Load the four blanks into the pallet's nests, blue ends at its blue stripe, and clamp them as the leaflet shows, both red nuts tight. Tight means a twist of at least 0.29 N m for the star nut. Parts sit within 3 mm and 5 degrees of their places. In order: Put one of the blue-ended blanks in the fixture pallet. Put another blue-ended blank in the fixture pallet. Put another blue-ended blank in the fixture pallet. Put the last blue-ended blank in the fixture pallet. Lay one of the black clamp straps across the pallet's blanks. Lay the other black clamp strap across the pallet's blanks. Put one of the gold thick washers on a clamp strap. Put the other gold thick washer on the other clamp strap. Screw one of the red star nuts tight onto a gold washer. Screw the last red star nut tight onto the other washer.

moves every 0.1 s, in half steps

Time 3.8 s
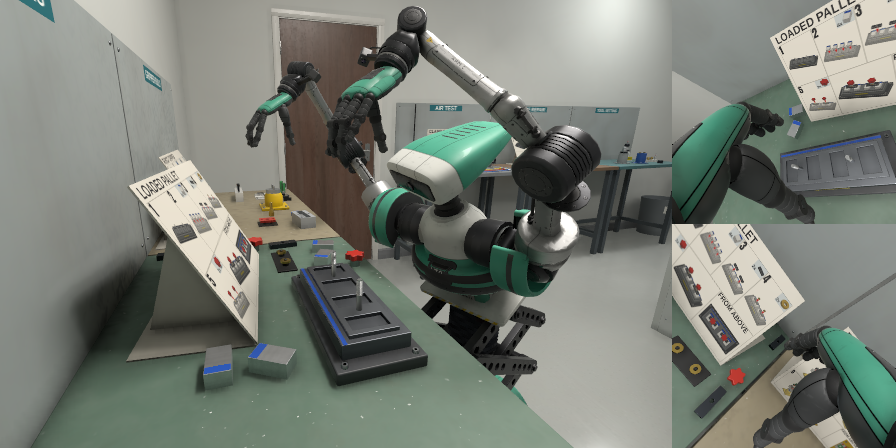C516 R456508498499600501420500440096t515488623i521606624m504606625r487607622l472604602e510520560 L508509405500600501580499560096t515512623i521394624m504394625r487393622l472396602e586515388

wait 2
R500502500 L500502500
Re501494509 Le506492494
Re503486515 Le511486491
R502498499e503482519 L500498500e512480490
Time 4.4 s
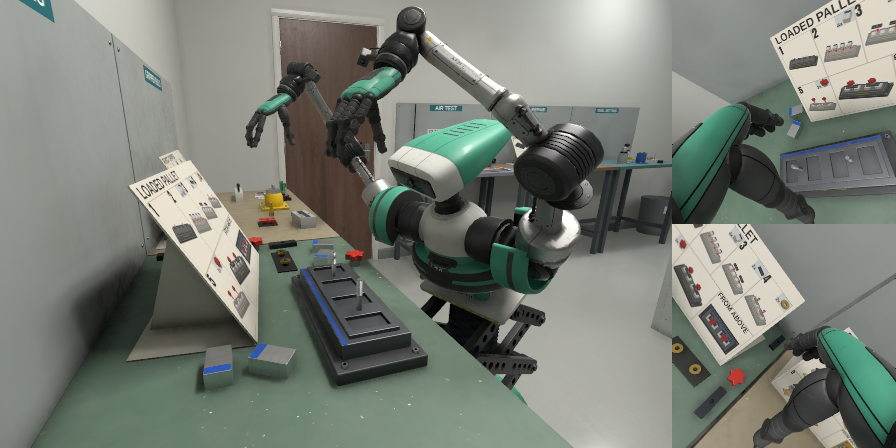C516 R456508497499600501420500440096t515488623i521606624m504606625r487607622l472604602e511518562 L508509405500600501580500560096t515512623i521394624m504394625r487393622l472396602e587513387

Re501482521 Le511482488
R497504499e503480522 L499504498e516478487
Re504476524 Le518474488
R500502500e505474526 Le520470490
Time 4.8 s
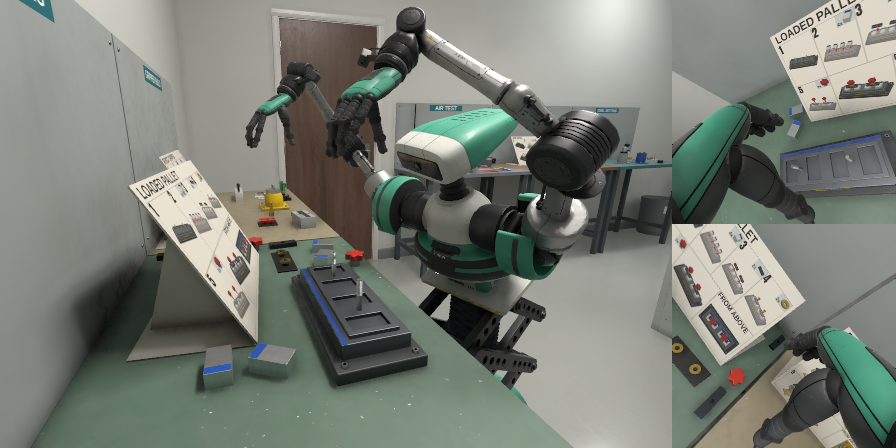C516 R456509497499600501420500440096t515488623i521606624m504606625r487607622l472604602e512514566 L508510405500600501580499560096t515512623i521394624m504394625r487393622l472396602e590509385

Re506472527 L500500500e520468490
R503502501e505470526 Le518466491
Re506470524 Le519466492
Re505470523 Le519468492
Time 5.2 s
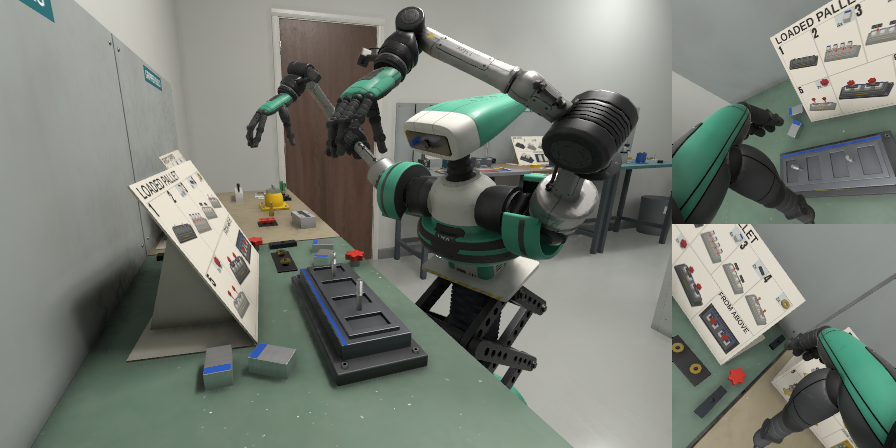C516 R456509497499600501420500440096t515488623i521606624m504606625r487607622l472604602e513508571 L508510405500600501580499560096t515512623i521394624m504394625r487393622l472396602e594502383

Re504470521 Le517468494
Re506468520 Le518466495
Re505468518 L500500500e517466496
R503500501e505468518 Le517466496
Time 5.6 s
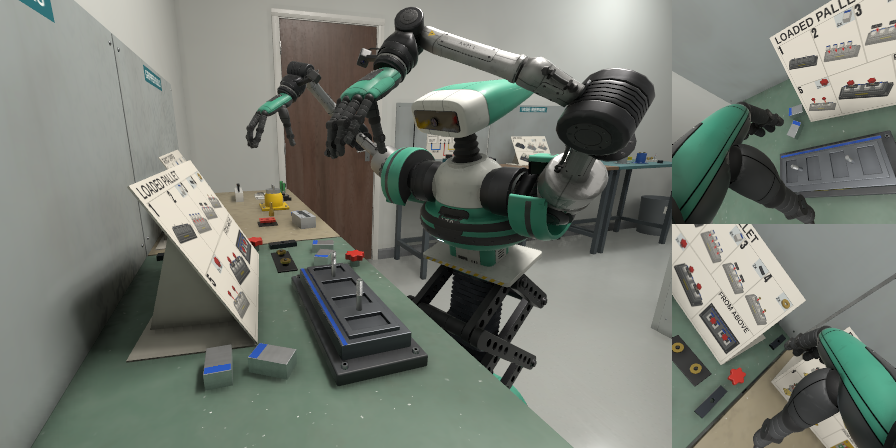C516 R456509497499600501420500440096t515488623i521606624m504606625r487607622l472604602e514501575 L508510405500600501580499560096t515512623i521394624m504394625r487393622l472396602e598495382

Re506468517 L500498500e516464499
Re505470516 Le514466500
Re504470514 Le513468498
R500498500e503472512 Le512470500
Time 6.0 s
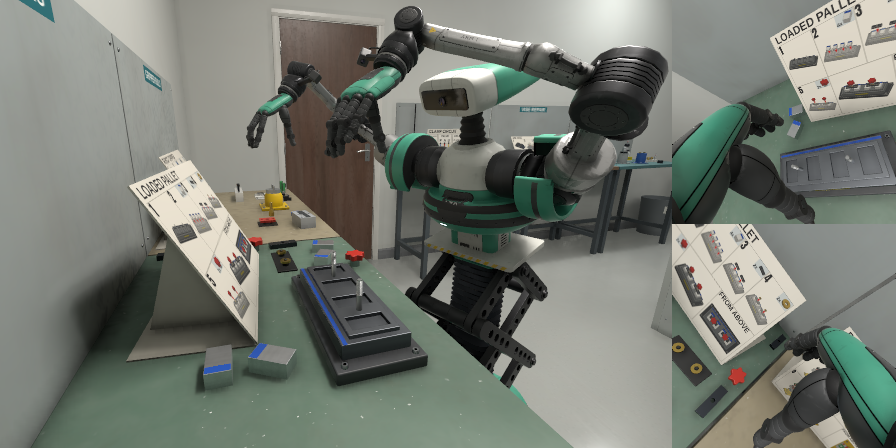C516 R456509497499600501420500440096t515488623i521606624m504606625r487607622l472604602e515495579 L508510405500600501580499560096t515512623i521394624m504394625r487393622l472396602e601488382

R501498502e504476509 L502498499e510474501
Re503482508 Le507482500
R500496500 L500498500
Re502490503 Le503488501
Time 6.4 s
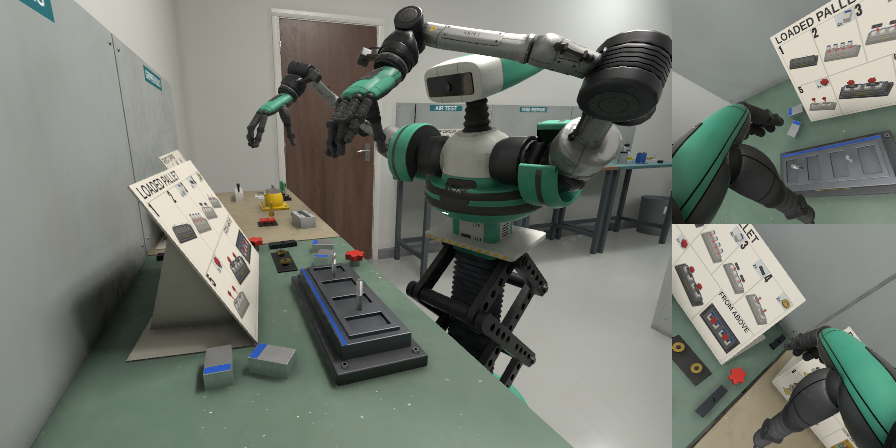C516 R456509498499600501420500440096t515488623i521606624m504606625r487607622l472604602e516491581 L508510405500600501580499560096t515512623i521394624m504394625r487393622l472396602e603483382

L500498500
hold
hold
hold
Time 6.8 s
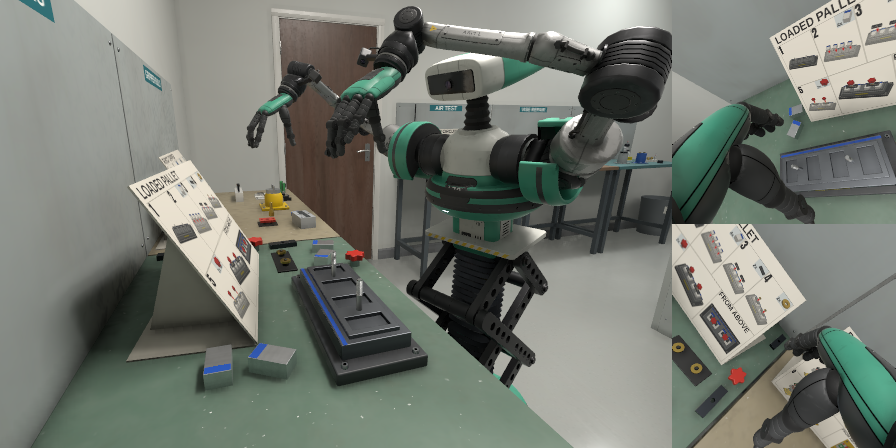C516 R456509497499600501420500440096t515488623i521606624m504606625r487607622l472604602e516490581 L508510405500600501580499560096t515512623i521394624m504394625r487393622l472396602e603483382

hold
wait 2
R501498502
R501500504
R500502507e503502505
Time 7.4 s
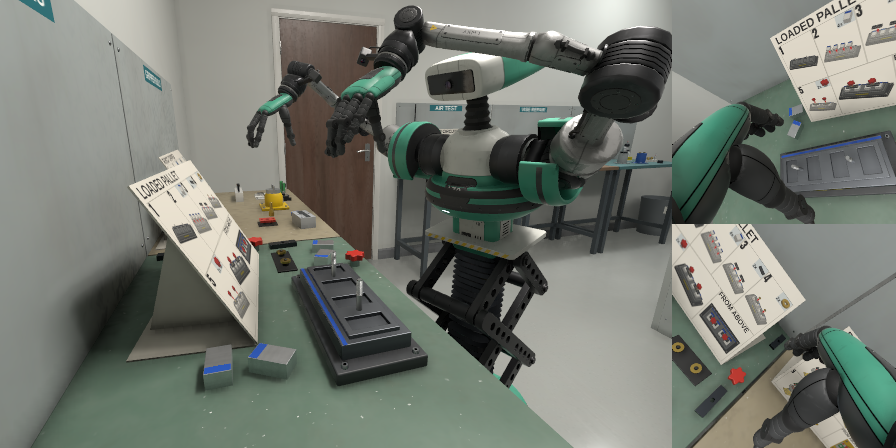C516 R456509498499600501420500440096t515488623i521606624m504606625r487607622l472604602e516490581 L508510405500600501580499560096t515512623i521394624m504394625r487393622l472396602e603483382

R498504511497502499500e505504508
R497506514e508506512
R496510519496502498500e508510512
R496512519e509514513
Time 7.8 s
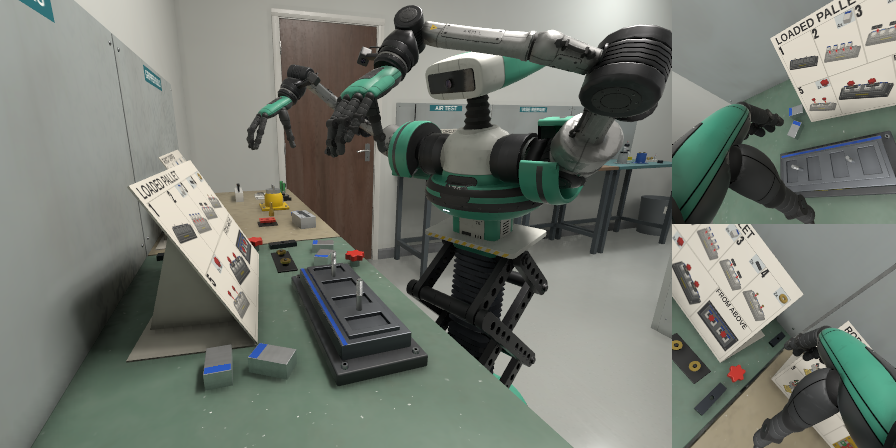C516 R455511501500600498419499441096t515488623i521606624m504606625r487607622l472604602e517492583 L508509405500600501580499560096t515512623i521394624m504394625r487393622l472396602e603482382

R496516519496500498500e509516513
R497520521496500498500e510518515
R499522520495500496500e508524516
R499524517493500497500e505528516
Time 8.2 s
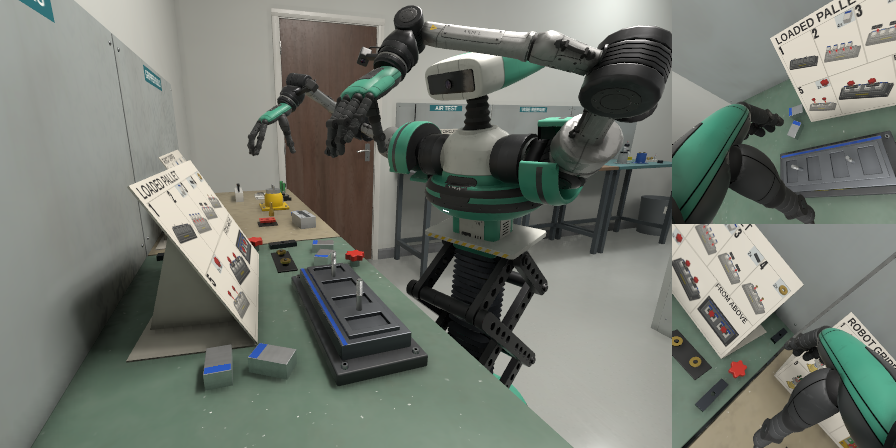C516 R455515505502600495419499441096t515488623i521606624m504606625r487607622l472604602e519496586 L508510405500600501580499560096t515512623i521394624m504394625r487393622l472396602e603482382

R499526513493498497500e505530516
R503530508492496495500
R506534501494494494500e502532511
R508534495492492495500e497534507
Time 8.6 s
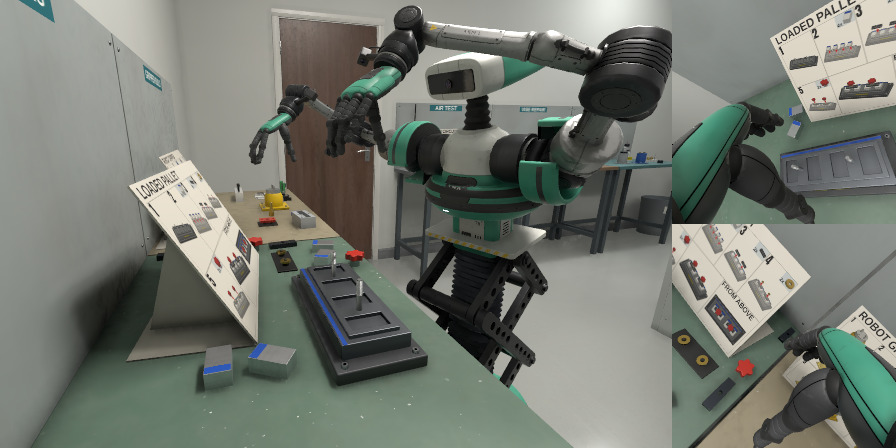C516 R455522506506599490421498439096t515488623i521606624m504606625r487607622l472604602e520503589 L508510405500600501580499560096t515512623i521394624m504394625r487393622l472396602e603482382

R510536486492490495500e493538504
R512534478492488495500e492534503
R515536471492486495500e490532499
R519532464493484497500e485532495
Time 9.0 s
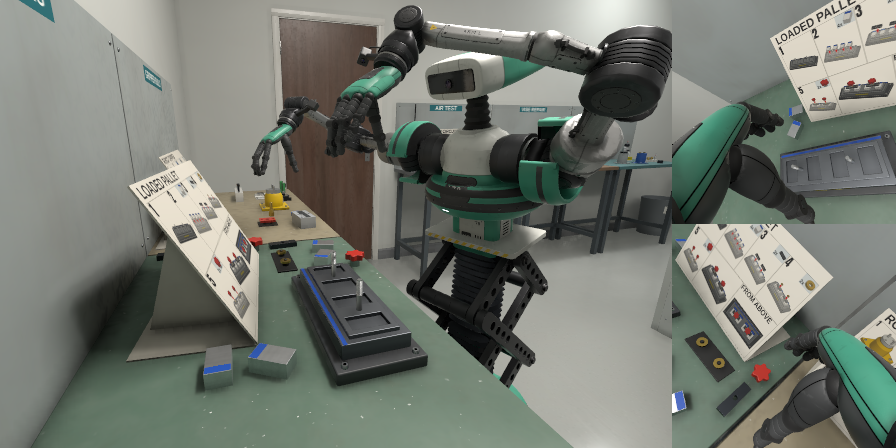C516 R458529501510598484427496432096t515488623i521606624m504606625r487607622l472604602e518510590 L508509405500600501580499560096t515512623i521394624m504394625r487393622l472396602e603482382

R524528456494482499500e480532491
R526526452494480499500e479526490
R529526450494478499500e477520486
R531522449496478501500e477514484
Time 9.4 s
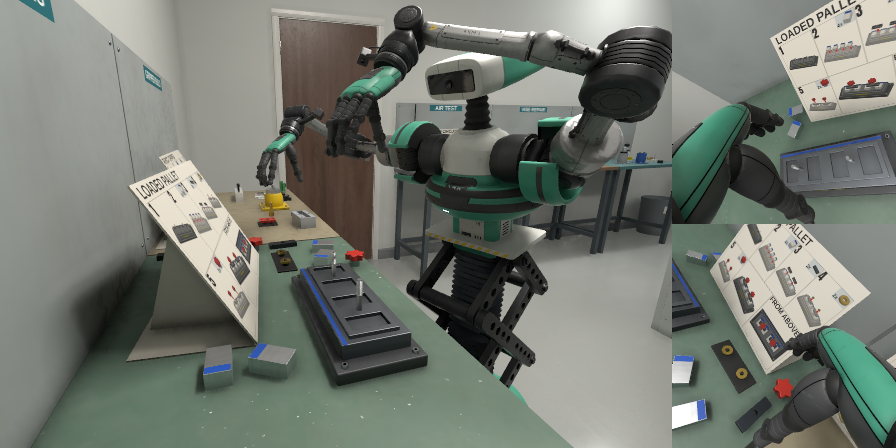C516 R464535491513598483438494422096t515488623i521606624m504606625r487607622l472604602e514515587 L508510405500600501580499560096t515512623i521394624m504394625r487393622l472396602e603482382

R533520448499478503500
R534516449501478504500
R535514451501478504500e477506479
R535512455502480506500e478502481
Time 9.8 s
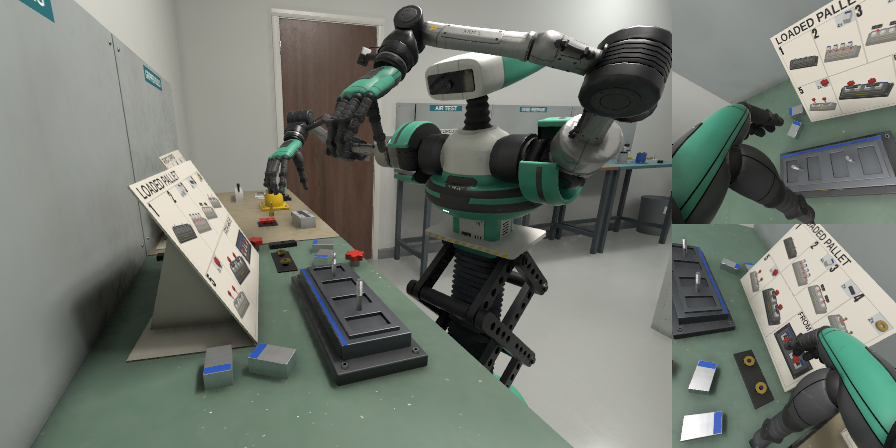C516 R470538481513598485451493413096t515488623i521606624m504606625r487607622l472604602e509517583 L508509405500600501580499560096t515512623i521394624m504394625r487393622l472396602e603482382

R534512461503480505500
R532514465504480507500e486480485 Le501500502
R528512470504482507500e490470488 Le501500502
R527510473507482510500e491466487
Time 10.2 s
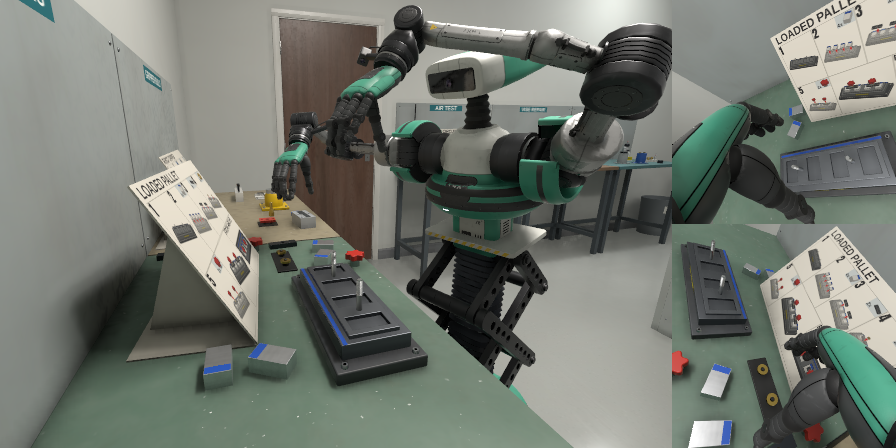C516 R476541475511599489461494408096t515488623i521606624m504606625r487607622l472604602e506516580 L508510405500600501580499560096t515512623i521394624m504394625r487393622l472396602e603482382

R531514475508482512500e491466487 Le497506499
R526510481508484512500e495468489
R520510490507488507500e495480489
R515506493506490506500e497482492
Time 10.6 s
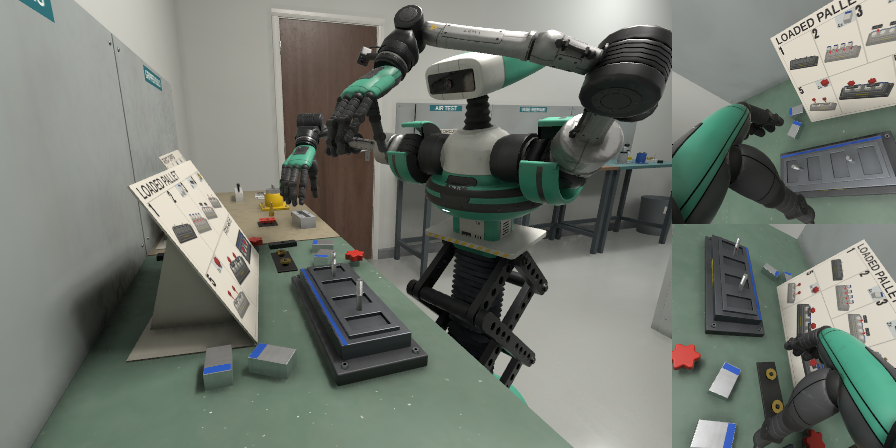C516 R480543471505600495472497404096t515488623i521606624m504606625r487607622l472604602e505510577 L508509405500600501580499560096t515512623i521394624m504394625r487393622l472396602e603482382

R512508497506492506500e498484494
R508506497504494507500e501484497
R506506498503496505500e501488497
R504504499504496502500e499488496
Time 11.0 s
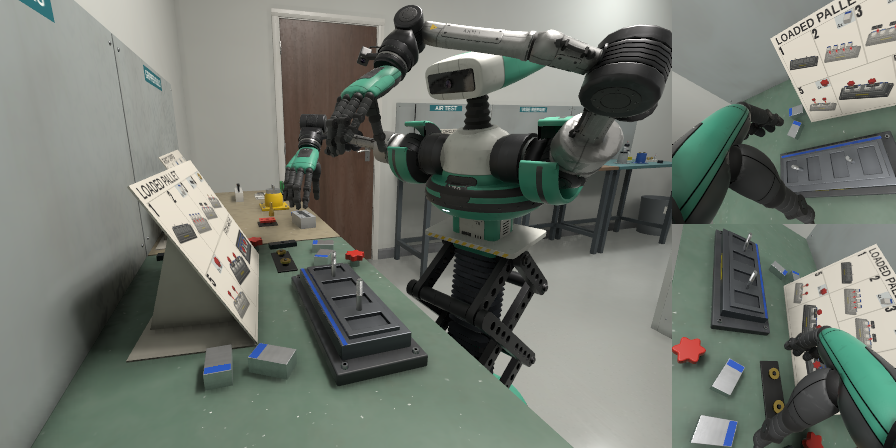C516 R482545471501600499476499403096t515488623i521606624m504606625r487607622l472604602e504507576 L508509405500600501580499560096t515512623i521394624m504394625r487393622l472396602e603482382

R503504501504498502500e501488497
hold
R503500501
hold
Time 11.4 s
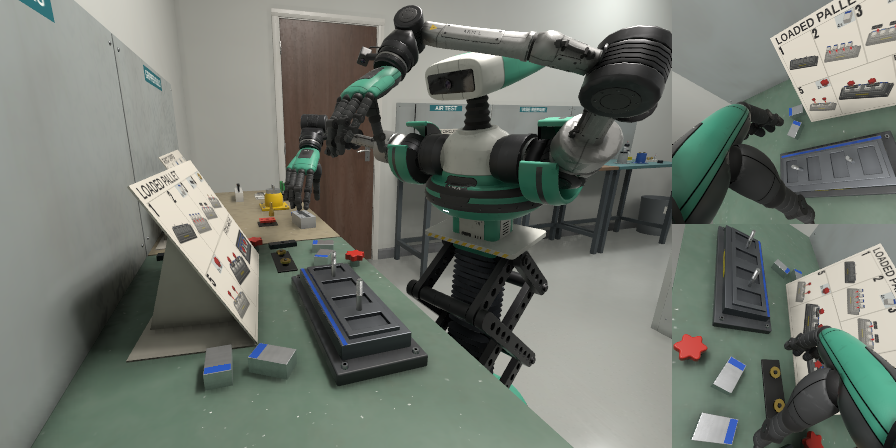C516 R482545471500600500477500403096t515488623i521606624m504606625r487607622l472604602e504506576 L508509405500600501580499560096t515512623i521394624m504394625r487393622l472396602e603482382

hold
hold
R510516489500498500500t500504501i500496501m500496500r500496500l500497502 L502478499
R520534480t500510501i500490501m500490500r500490500l500493504 L506456494
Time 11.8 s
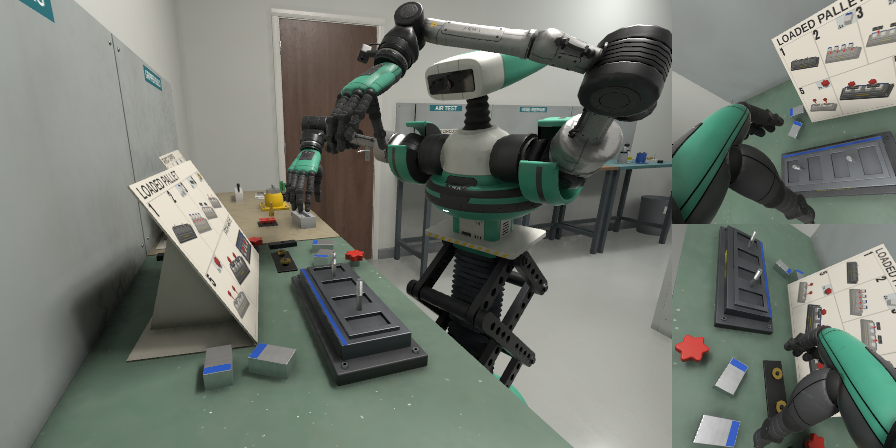C516 R483547469500600500477500403096t515490624i521603625m504604625r488604622l472603603e504506576 L508507405500600501580499560096t515512623i521394624m504394625r487393622l472396602e603482383

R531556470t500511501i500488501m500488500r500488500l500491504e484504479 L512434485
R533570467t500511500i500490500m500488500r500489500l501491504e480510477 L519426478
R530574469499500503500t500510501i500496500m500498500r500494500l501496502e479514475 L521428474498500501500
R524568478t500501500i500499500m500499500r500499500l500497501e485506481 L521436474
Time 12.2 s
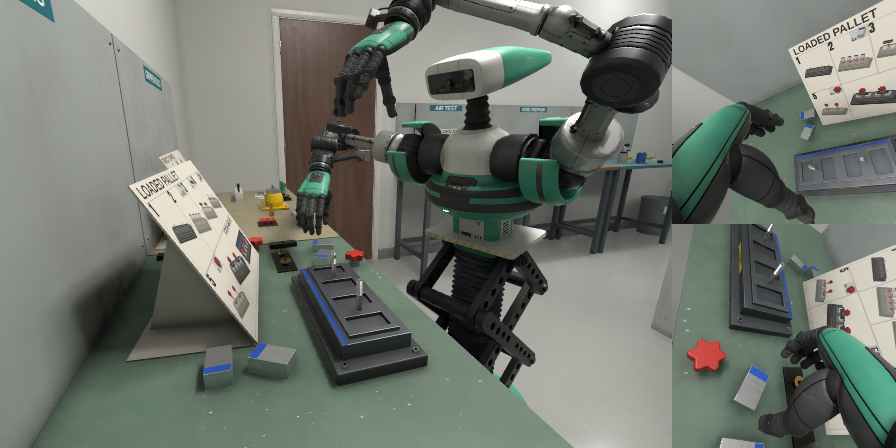C516 R489561463499600500477500403074t515504625i521592626m504593625r488592622l472594607e500507571 L512492400500600500580500560096t515512623i521394624m504394625r487393622l472396602e605478384

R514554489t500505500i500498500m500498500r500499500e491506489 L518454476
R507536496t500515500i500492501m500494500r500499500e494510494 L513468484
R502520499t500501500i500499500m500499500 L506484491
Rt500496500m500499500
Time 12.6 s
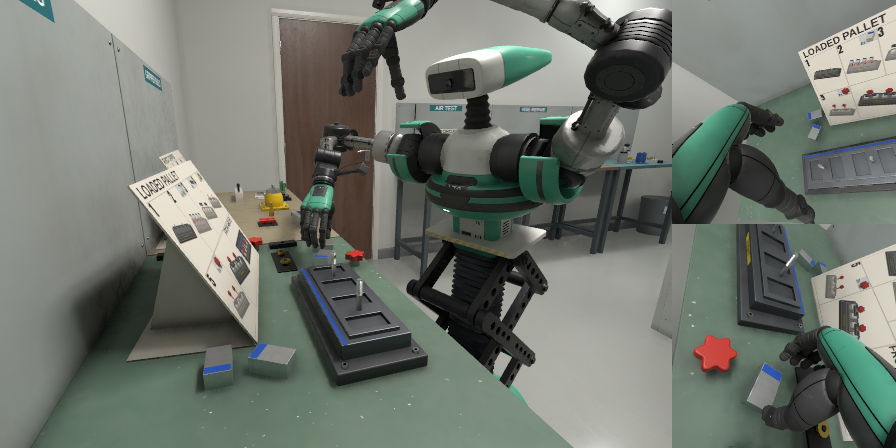C516 R491568462499600500477500403064t515510625i521588626m504590625r488591622l473589609e499508569 L514487397500600500580500560096t515512623i521394624m504394625r487393622l472396602e606476385

Rm500501500
hold
hold
R507496474500496500500
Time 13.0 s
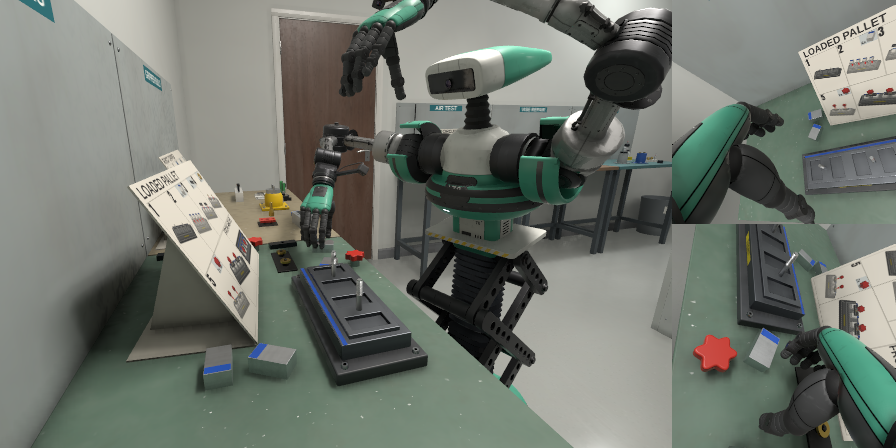C516 R491568462499600500477500403071t515504625i521590626m504590625r488591622l473589609e499509569 L514487397500600500580500560096t515512623i521394624m504394625r487393622l472396602e606476385

R511496450499494498500
R513496444499494498500 L502500499
R509498456
R506498477
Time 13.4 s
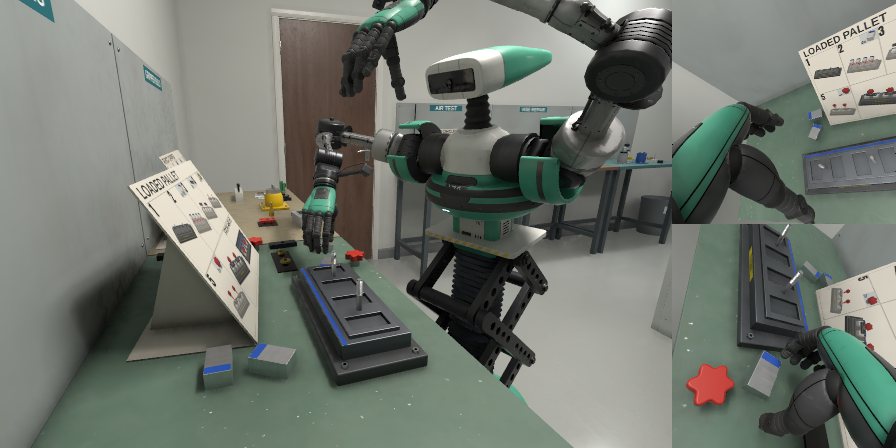C516 R493568451500600500481500402071t515504625i521590626m504590625r488591622l473589609e494505559 L514487397500600500580500560096t515512623i521394624m504394625r487393622l472396602e606476385

R503498493
R500498500
hold
R499496503 L499500503t500498501i500502501m500503500r500503500l500502501
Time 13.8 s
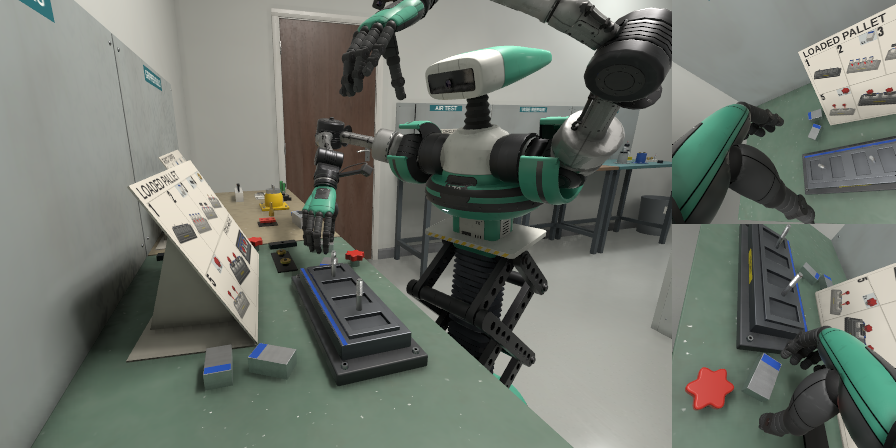C516 R493567451500600499481499402071t515504625i521590626m504590625r488591622l473589609e494504558 L514487397500600500580500560096t515512623i521394624m504394625r487393622l472396602e606476385

R495482518 L492506524t500492501i500508501m500508500r500508500l500506503
R487464542 L484514553500504500500t500489501i500511501m500512500r500512500l500508504
R476458573 L478528584499510498500t500488500i500512500m500512500r500512500
R469462599 L473544601500514500500t500495501i500502500m500501500r500506500l500504502e469496518
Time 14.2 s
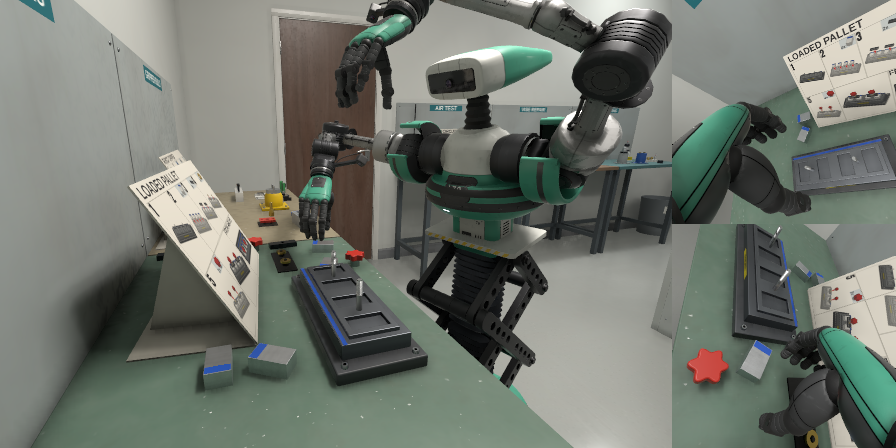C516 R489561462500600499481499402071t515504625i521591626m504590625r488591622l473589609e498507568 L511491409500600500583500556077t515499624i521408625m504407625r488407622l472404606e603476387

R464468614 L469556611500518500500t500482501i500509501m500504500r500504500l501504502
R462474621 L471560610500520500500t500498500i500501500m500501500
R462478621 L472564607500522500500t500487499i500508500m500505500
R462482621503500501500e574566559 L471568605501524502500t500506499i500498499m500502500l500501500e453508523
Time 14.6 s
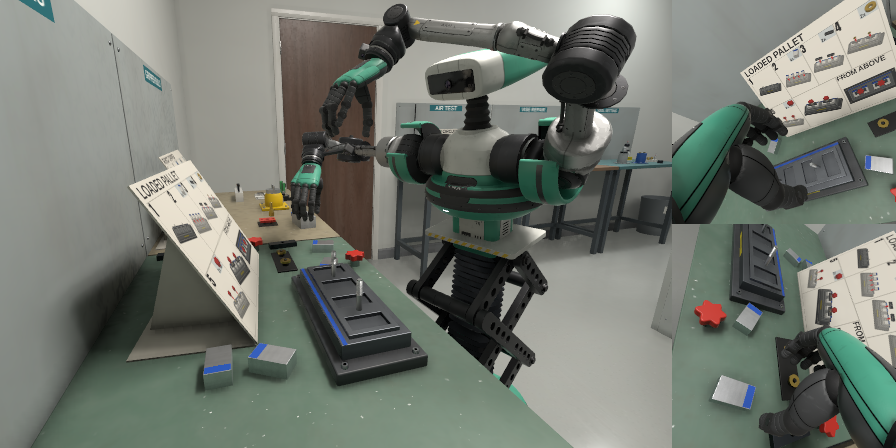C516 R482556486499600499481498402071t515504625i521591626m504590625r488591622l473589609e513520586 L504504432500600499590500543064t515490625i521412626m504409625r488409622l473407608e594477391

R460486622e570564545 L471572602501524502500l500501500e453510526
R462490621e564558532 L471574602500524500500i500497500e449514528
R465496611e553546523 L472578600502526499500e446520530
R468500595 L472578597502526499500
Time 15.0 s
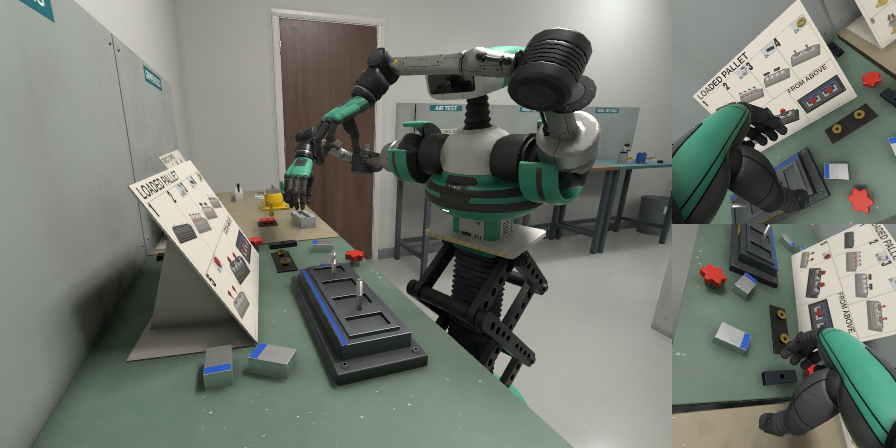C516 R474554510499600499481499402071t515504625i521591626m504590625r488591622l473589609e526532594 L498520453501600500596499526072t515496624i521410626m504409625r488409622l474411609e583479397

R476508570 L473584591501524502500
R485510546 L474588588501524502500
R493508522 L476594585501524502500
L477598579500522500500e452534541
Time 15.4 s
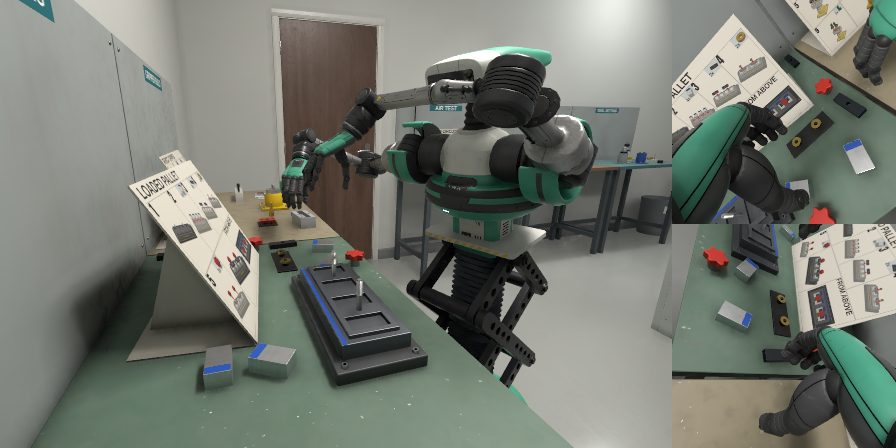C516 R471556518500600499481499402071t515504625i521591626m504590625r488591622l473589609e531535596 L493539472501600500600499509072t515496624i521410626m504409625r488409622l474411609e572486404

R498500501 L479604571500520500500e451548539
Re501498502 L481608562501518502500e450586526
L485606546501512502500e456614510
L490594528501506502500e467618507
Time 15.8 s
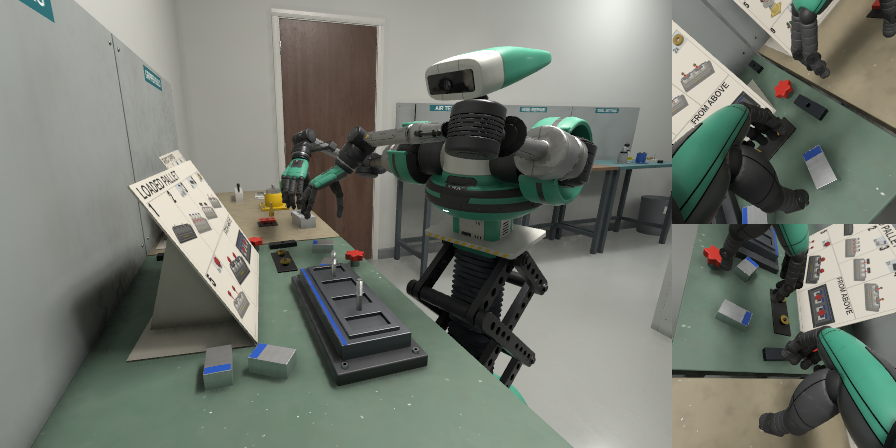C516 R471556518500600500481500402071t515504625i521591626m504590625r488591622l473589609e531535596 L490560484501600500600499498072t515496624i521410626m504409625r488409622l474411609e562502410

L494570513e482592505
L498550508
L499526503
hold
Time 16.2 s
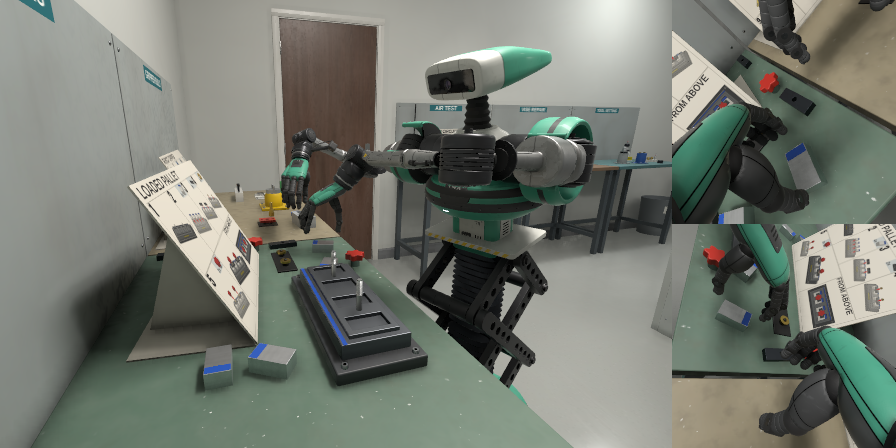C516 R471556518499600500481500402071t515504625i521591626m504590625r488591622l473589609e531535596 L490569486500600500600500498072t515496624i521410626m504409625r488409622l474411609e559515411

hold
hold
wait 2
L501518497e501524497
L499538496502500499500e501548497
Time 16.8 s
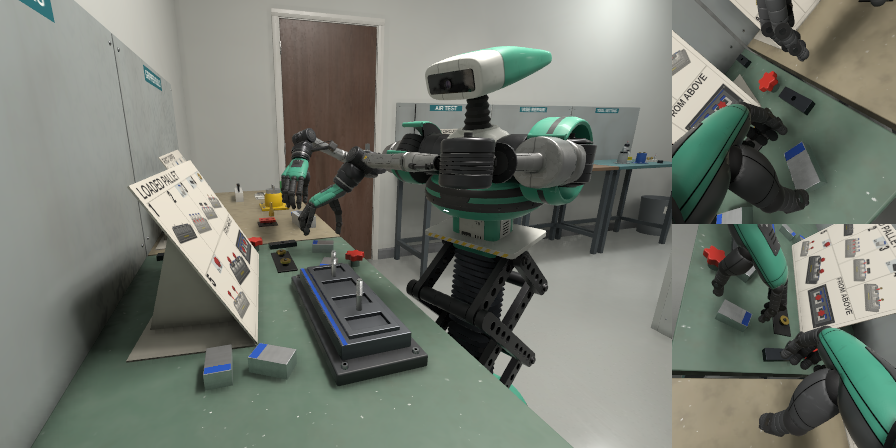C516 R471556518499600500481500402071t515504625i521591626m504590625r488591622l473589609e531535596 L490572485500600500600500498072t515496624i521410626m504409625r488409622l474411609e559516411

Re499508498 L499546496e502558496
L499538498e503552501
L500528500e501536502
L501518502t500497500i500502500m500503500r500503500l499501500
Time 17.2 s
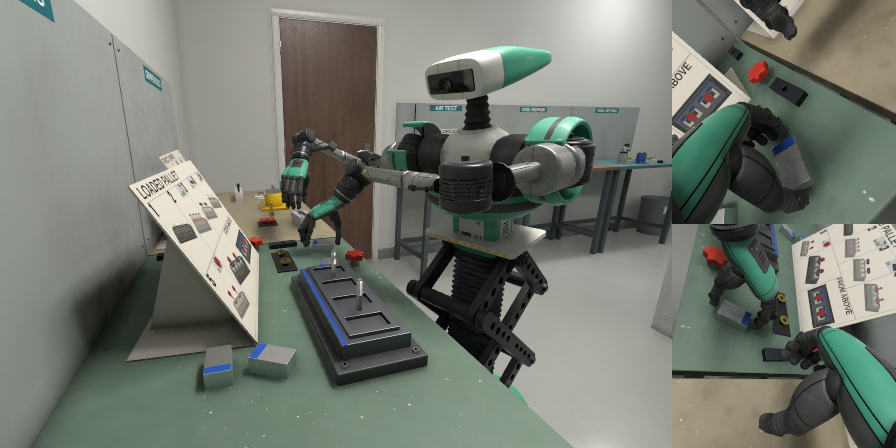C516 R471556518500600500481500402071t515504625i521591626m504590625r488591622l473589609e531535595 L489579485501600501600499498072t515496624i521410626m504409625r488409622l474411609e560526411

Lt500492500i500507500m500508500r500508500l499503500
Lt500498500i500501500m500503500r500505500l499500500
Lt500495500i500502500m500501500r500505500l499500499
Lt500490500i500504500m500502500r500504500l499500498
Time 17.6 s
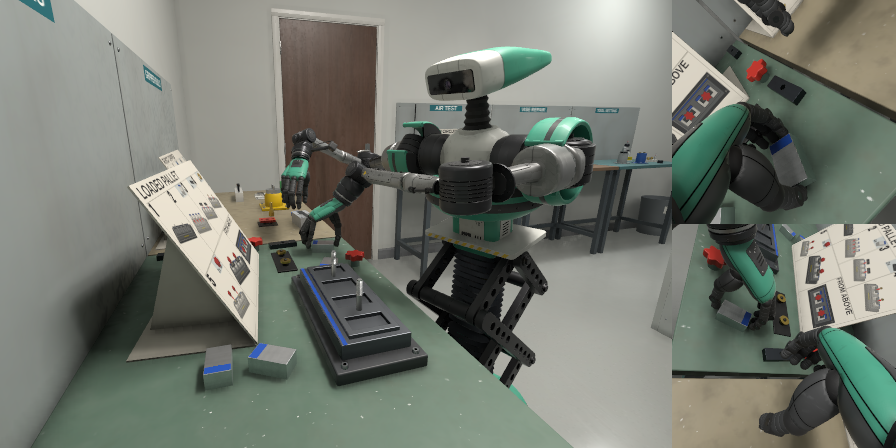C516 R471556518499600500481500402071t515504625i521591626m504590625r488591622l473589609e531536595 L490579485501600501600499498062t515491624i521413626m504414625r488416622l473417611e560527411

Lt501486499i500507500m500504500
Lt501487499i500507500r500503500l499501498
Lt500488498i500508499m500505499r500503500l500502499
L499496496m500506499r500503500
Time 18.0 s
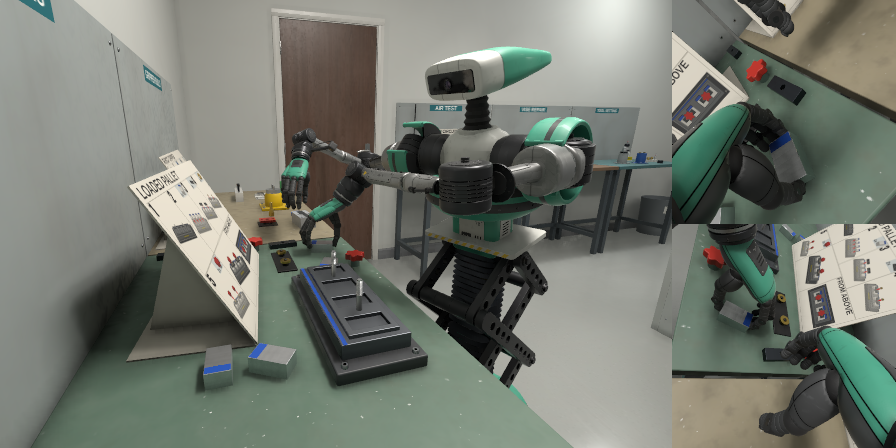C516 R471556518500600500481500402071t515504625i521591626m504590625r488591622l473589609e531536595 L490579485501600501600499498056t515486624i521416625m504415625r488420622l473419609e560527411

L495476482
L494454461500498500500
L501440425500494500500t501488499
L511438393498492501500
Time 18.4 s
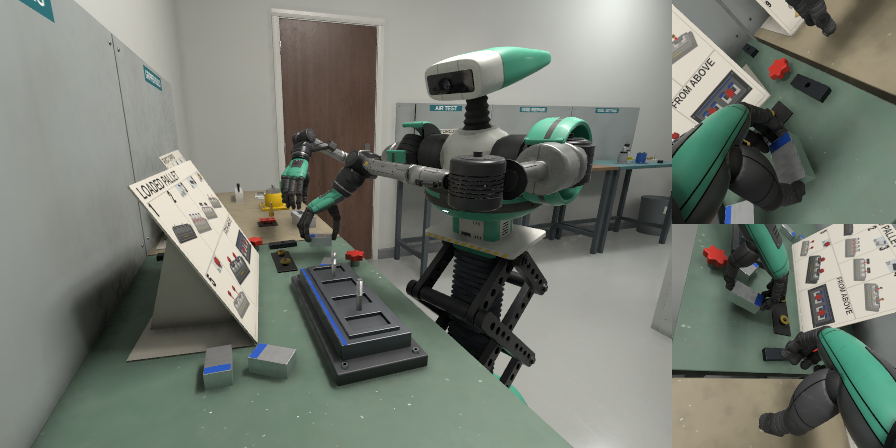C516 R471556518500600500481500402071t515504625i521591626m504590625r488591622l473589609e531536595 L489570474500600501600500501056t515487624i521416625m504416625r488421622l473420609e563524405

L519440375497488502500e555468419
L525444369494486502500e561466422
L526444368491486501500e566468429
L525446369489486502500e567474435
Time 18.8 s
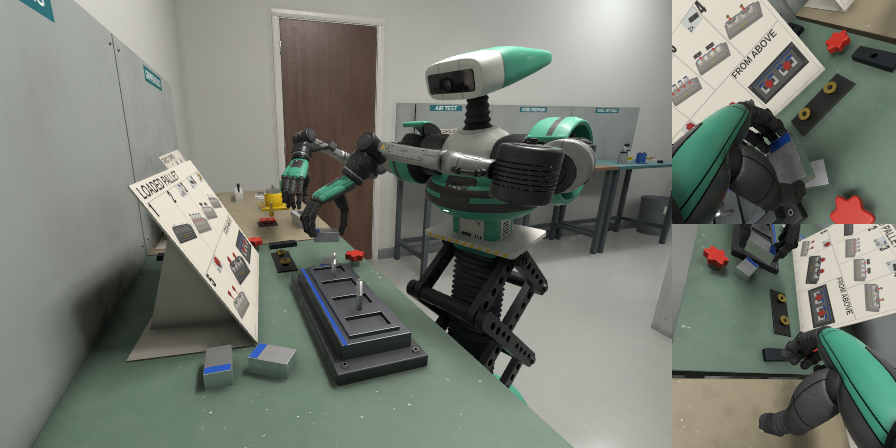C516 R471556518500600500481500402071t515504625i521591626m504590625r488591622l473589609e531535595 L494559447499600496599502510056t515487624i521416625m504416625r488421622l473420609e575518389

L521446367489484502500e567474445
L520450365489484502500e567478452
L517452365489484502500e566476459
L517460365489484502500
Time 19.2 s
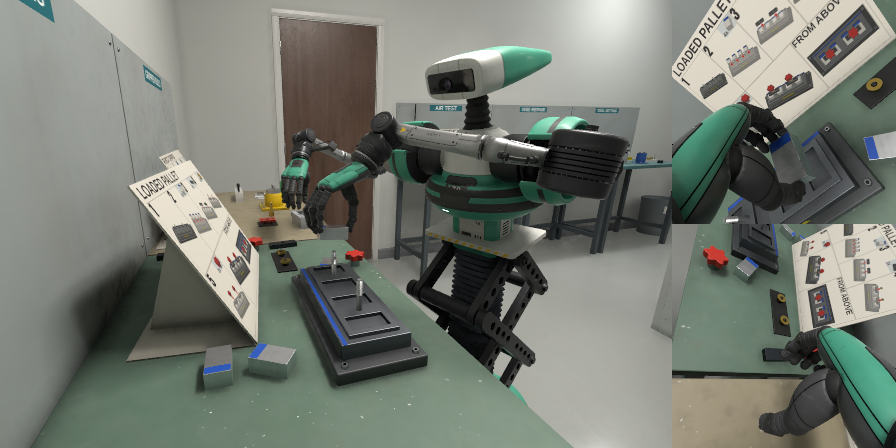C516 R471556518500600500481500402071t515504625i521591626m504590625r488591622l473589609e531535595 L497549419497599489598505521056t515487624i521416625m504416625r488421622l473420609e589514378

L512478368494486502500
L508504380496488501500
L506546436497490499500
L504576495497494499500
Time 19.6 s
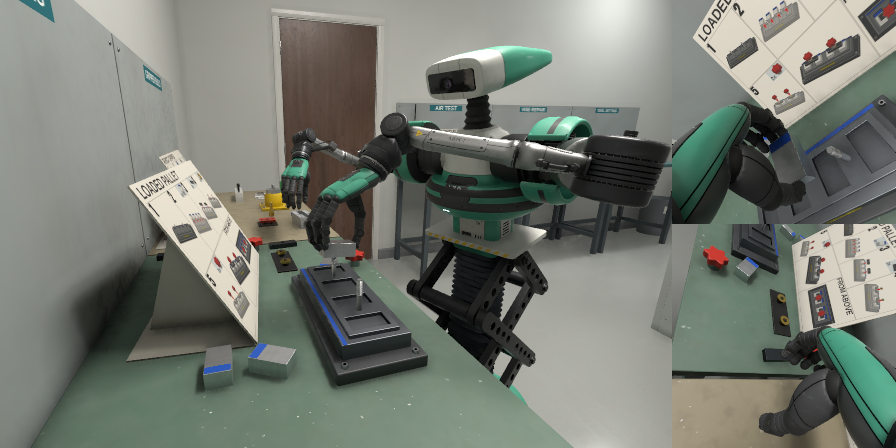C516 R471556518500600500481500402071t515504625i521591626m504590625r488591622l473589609e531535595 L499554400498599486596506529056t515487624i521416625m504416625r488421622l473420609e599516373

L501576521e496526501
L500554514e500516500
L501526502
L502508499
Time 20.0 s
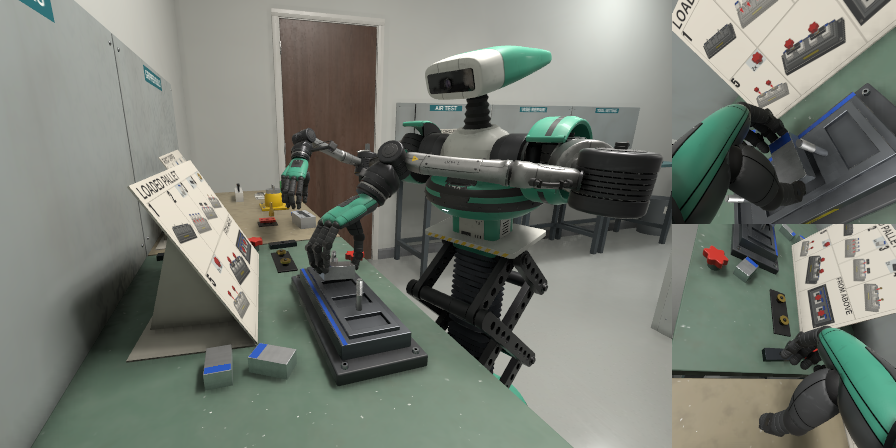C516 R471556518500600500481500402071t515504625i521591626m504590625r488591622l473589609e531535595 L499563402498599485596506529056t515487624i521416625m504416625r488421622l473420609e599520373

hold
hold
L502510503
L502520503499502503500
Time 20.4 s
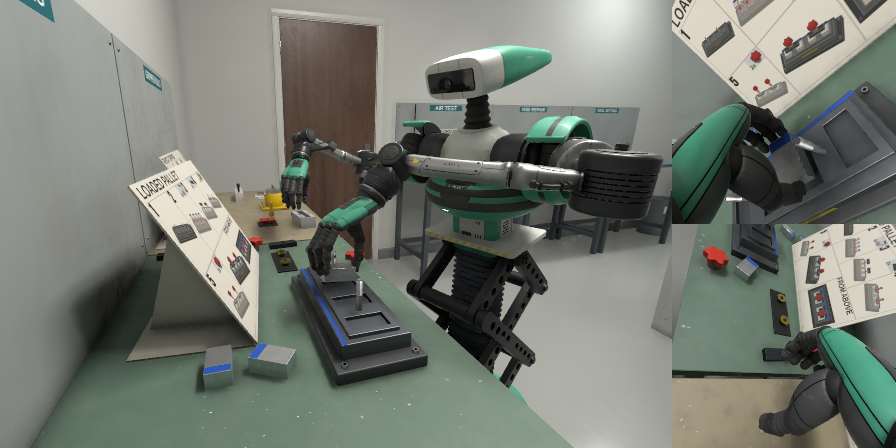C516 R471556518500600500481500402071t515504625i521591626m504590625r488591622l473589609e531535595 L500565402498599485596506529056t515487624i521416625m504416625r488421622l473420609e599520373

L505520504
L505508504
L504500509
L505500511
